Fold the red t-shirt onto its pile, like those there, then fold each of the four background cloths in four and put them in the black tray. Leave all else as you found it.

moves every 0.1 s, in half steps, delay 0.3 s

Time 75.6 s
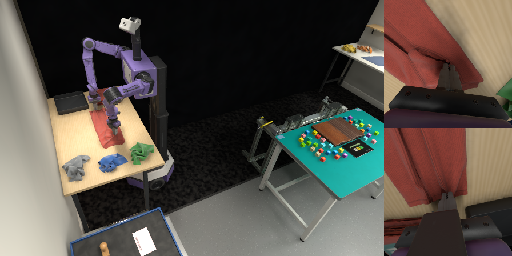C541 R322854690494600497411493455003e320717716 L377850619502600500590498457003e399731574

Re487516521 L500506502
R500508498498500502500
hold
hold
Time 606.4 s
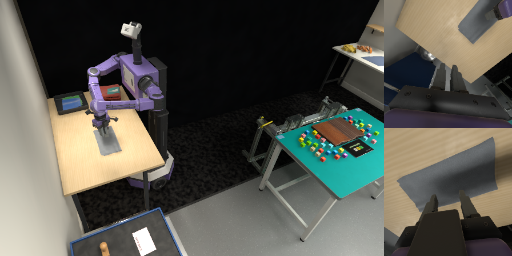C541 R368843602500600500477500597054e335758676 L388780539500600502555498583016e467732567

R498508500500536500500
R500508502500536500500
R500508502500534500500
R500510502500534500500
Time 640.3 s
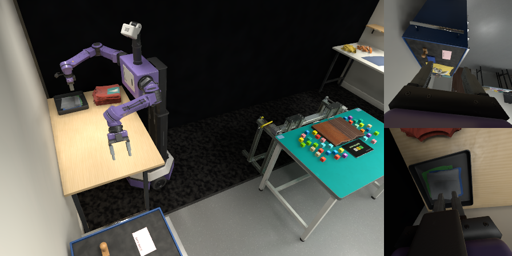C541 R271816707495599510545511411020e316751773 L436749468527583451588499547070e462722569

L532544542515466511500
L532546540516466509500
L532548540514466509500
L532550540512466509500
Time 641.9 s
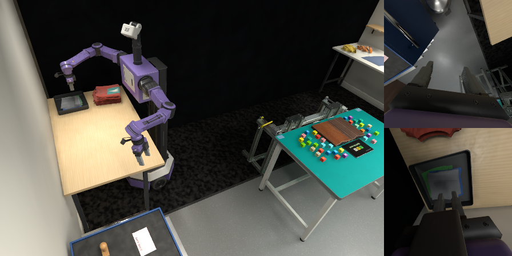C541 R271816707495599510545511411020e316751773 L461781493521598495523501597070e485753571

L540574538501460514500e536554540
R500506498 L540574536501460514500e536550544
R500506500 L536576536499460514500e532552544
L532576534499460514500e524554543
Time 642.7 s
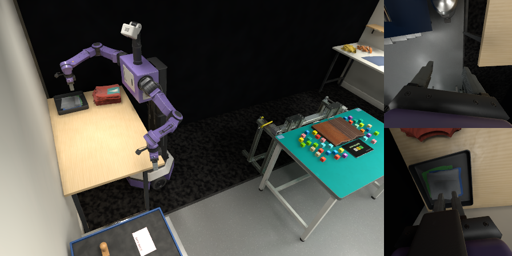C541 R271816707495599510545511411020e316751773 L475806506504600500475501597070e495776584

L523584521500466504500
L521588519500466502500
L517590519500468502500e494542532
L515596517500470500500e499530528
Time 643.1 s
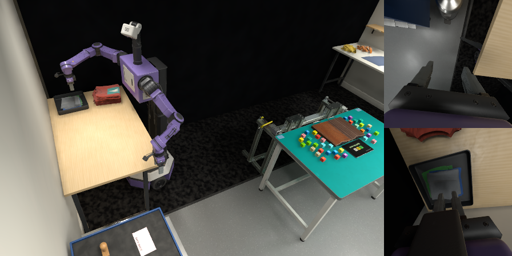C541 R271816707495599510545511411020e316751773 L479819511499600501454499589070e496785591

L515598515500472500500e503522526
L515602515500472500500e503520524
L513602517500472500500e501520524
L511606517500474500500e501516520
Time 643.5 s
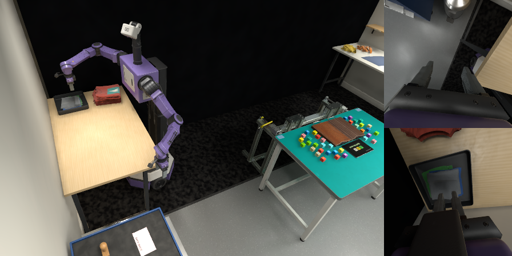C541 R271816708495599510545511411020e316751773 L482835514498600501438498579070e495792596

L509606514498476500500e501510514
L509604512498478500500e502504508
L509594510498480500500e500502502
L508578508498484500500e498500498
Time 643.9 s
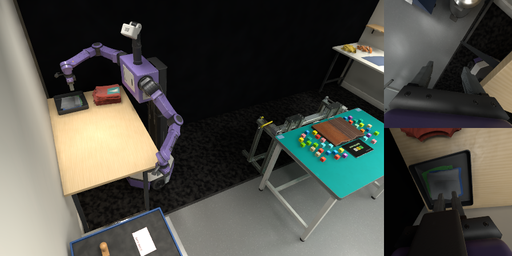C541 R271816708495599510545511411020e316751773 L484853517498600501426498568070e496794599

L504560506500488500500e498500496
L502538502e496500496
Le498500498
hold
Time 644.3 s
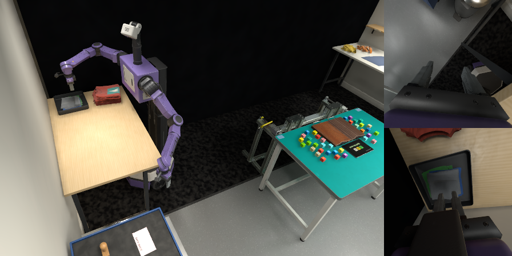C541 R271816707495599510545511411020e316751773 L486866519498600500420498559070e495794599

hold
L498502500498494502500
L498500500500486502500e508492500
L498498500500478502500
L498494500502474502500
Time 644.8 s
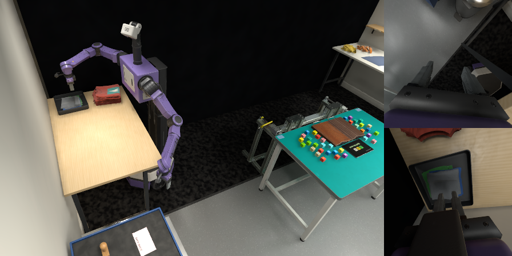C541 R271816708495599510545511411020e316751773 L486868519498600500419498558070e495794599

L498492500502468502500
L496490500502462504500
L496490498502460504500
L496488498502458504500
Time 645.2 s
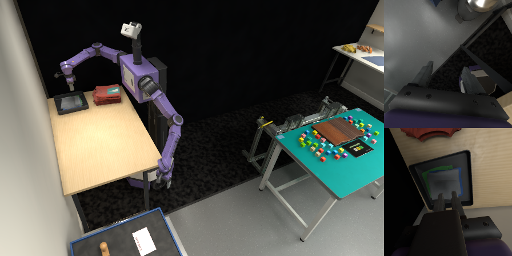C541 R271816707495599510545511411020e316751773 L485867519497600500412497547070e496794599

L498488498502458502500
L498488500502458502500
L498490498502460502500e506492500
L498490498502460504500e508486496
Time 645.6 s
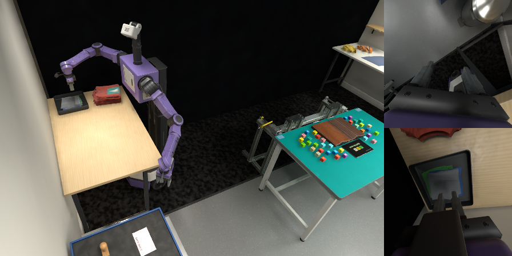C541 R271816708495599510545511411020e316751773 L485864519494600500403495524070e496794599

L496488498504460504500
L496488498504458504500
L496488498504458502500
L496488498504458502500
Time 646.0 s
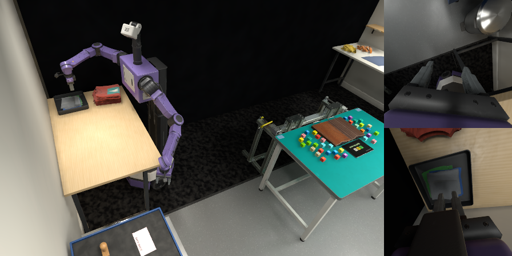C541 R271816708495599510545511411020e316751773 L484861519493600500400493499070e497793599

L496488498504460502500
L496488498504460502500
L498488498504460502500
L498488498506458502500
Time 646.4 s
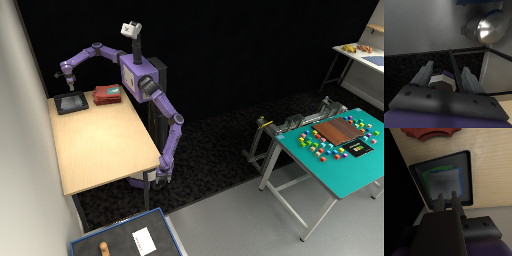C541 R271816708495599510545511411020e316751773 L483857519491600500404491473070e497793599

L496488500506458504500
L496488500506458504500e506494498
L496490500506460502500
L498488498506460502500
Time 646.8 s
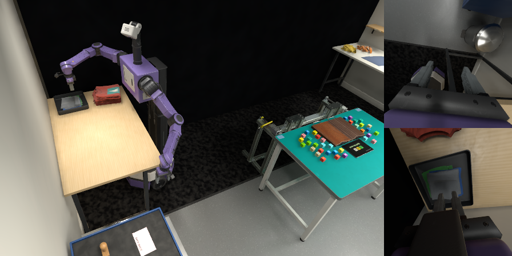C541 R271816708495599510545511411020e316751773 L482854519489599500414491450070e496793599

L496488498506460502500
L496488498506460502500
L496490500506460502500
L496488498506458502500
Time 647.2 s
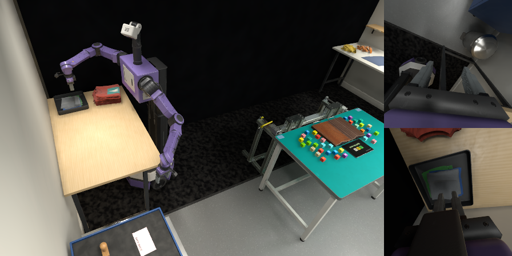C541 R271816708495599510545511411020e316751773 L481851519488599501429492430070e497793599

L498488498506458502500
L498488498508460502500
L498492500508464502500e504490496
L498492498506468502500e506490496
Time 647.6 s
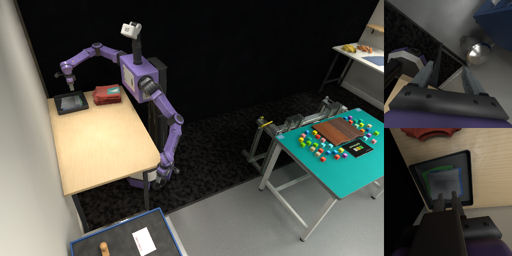C541 R271816708495599510545511411020e316751773 L480848518486599501450493414070e496793599

L498496498504472502500e504492498
L498496498504480500500
L498500500502488500500
hold
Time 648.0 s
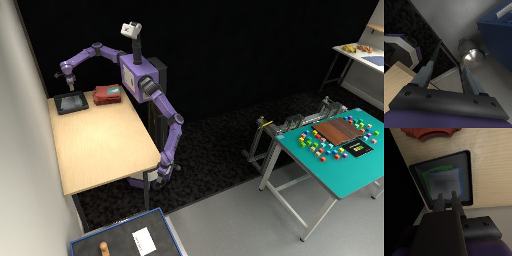C541 R271816707495599510545511411020e316751773 L479845518484599501470497405070e497792598

hold
hold
R502502498500500500524 L498496500500506500490
R504498496 L494486500500512498500
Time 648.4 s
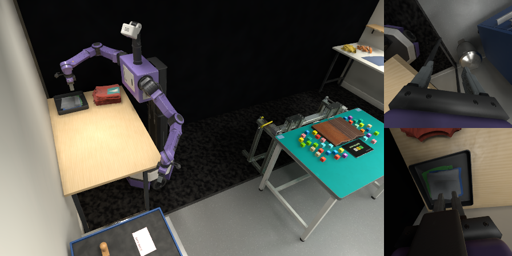C541 R271816708495599510545511411020e316751773 L479844518484599501477498403070e497792598

R506494492 L490472500498522496500
R506490492498500500500 L488462501498528496500
R508488492 L484452503498534496500
R510484493 L480444505498540496500
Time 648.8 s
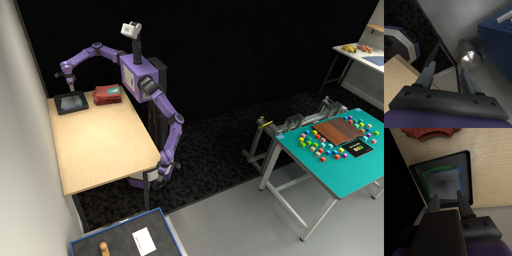C541 R271815707495599510545511411044e316751773 L478842518485599502473498404060e498790598

R510482491 L474438505498542494500
R511482489 L470438507498544494500
R511482489 L468440508500542496500
R511482489498500498500 L467444510500544496500
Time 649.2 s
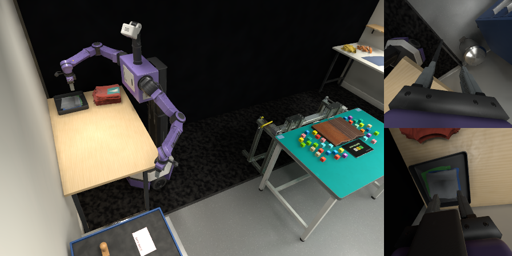C541 R273812706495599509545510411044e316750773 L476832519488599503453497412060e501784596

R511482489 L467446510500544498500
R511482489 L465446510500544498500
R510482491e498502498 L463446512500542498500
R512482491 L461448514500542498500
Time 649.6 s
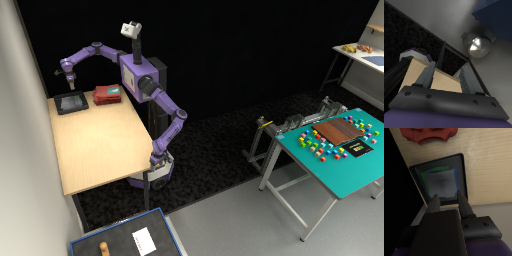C541 R275807704495600508545509411044e315749772 L470821520492600505431498428060e503776593

R512482491 L459450516498542500500
R512482491 L457452516498542502500
R510480491498500500500 L457454518498542502500
R511482489 L455454518498544502500
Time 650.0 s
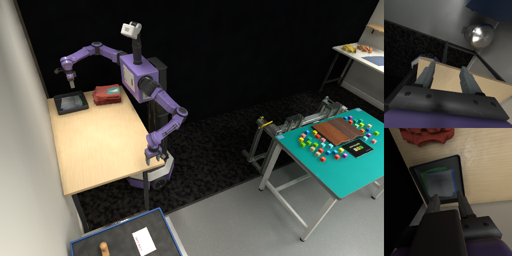C541 R277803702496600508545509411044e315749772 L464810522495600506415499448060e503771591

R511482489 L451454518498542502500
R513484489500500498500 L447454519498542502500
R513484489 L441456523498542502500
R513484489498500498500 L437456525496544502500
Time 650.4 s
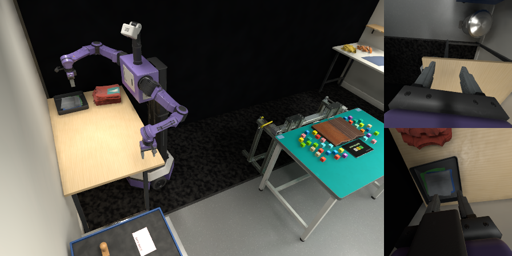C541 R279799700496600507545508411044e315747771 L457801526496600505404497472060e503766588

R513484489 L433456527496544502500
R513484489 L428456528496542502500
R512484491 L426458532496542502500
R514484491 L422458534498542502500
